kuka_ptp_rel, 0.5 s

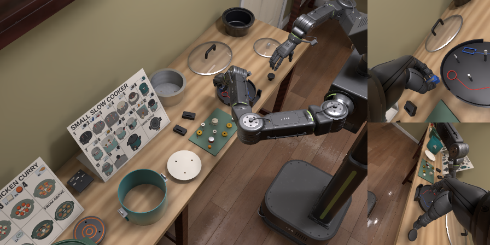R joints 90 52 -78 131 91 -63 11, 391 -59 198, -1 0 -100, 34 94 -1, 81, tips 13 -10 103, 18 89 104, 3 90 105, -11 90 102, -24 88 86. L joints 85 48 -89 104 62 -59 43, 579 154 105, -1 -1 -100, -94 33 1, 9, tips 12 -27 104, 20 -48 106, 5 -50 105, -9 -35 47, -19 -35 43. Torso joints 732. Base. Camera 30 1213 1399, 36 -49 -80, -81 -59 0

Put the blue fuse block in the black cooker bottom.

R: PTP_REL {A1 -0.25, A2 -0.43, A3 -0.20, A4 -1.06, A5 0.14, A6 0.04, A7 -0.73}
L: PTP_REL {A1 -0.20, A2 -0.50, A3 -0.08, A4 -1.29, A5 0.44, A6 0.43, A7 -0.77}
L: GRIP(0.0)
SET_base({forward 0.4, left 0.0, turn_left -0.08})
